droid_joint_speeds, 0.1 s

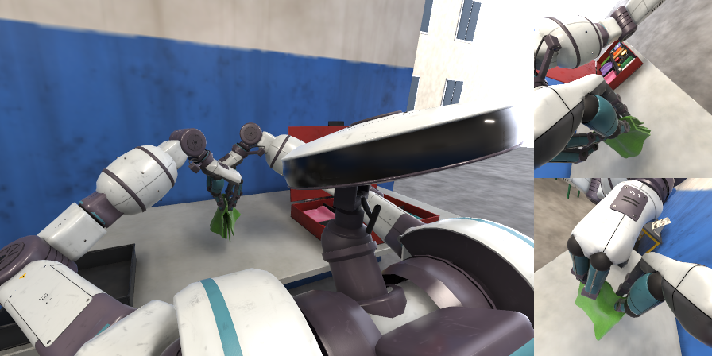R joints 121 26 -60 84 100 -83 -34, 797 27 1032, 7 2 -100, 0 100 2, 3, tips 23 39 155, 31 64 155, 5 61 155. L joints 117 38 -56 104 97 -80 -28, 715 28 1031, 19 -2 -98, 0 100 -2, 4, tips 20 -42 154, 31 -65 155, 6 -68 156. Torso joints 276. Base. Camera -69 242 1361, 87 -40 -28, -41 -91 2

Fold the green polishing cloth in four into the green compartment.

[0.00, 0.01, 0.00, 0.02, 0.00, 0.00, 0.01, 1.00, 0.000, 0.000, 0.000, 0.000, 0.000, 0.000, 0.000, 0.000, 0.000, 0.01, 0.00, 0.00, 0.02, 0.00, 0.00, 0.01, 1.00, 0.000, 0.000, 0.000, 0.000, 0.000, 0.000, 0.000, 0.000, 0.000, 0.000, 0.002, -0.048, 0.00]
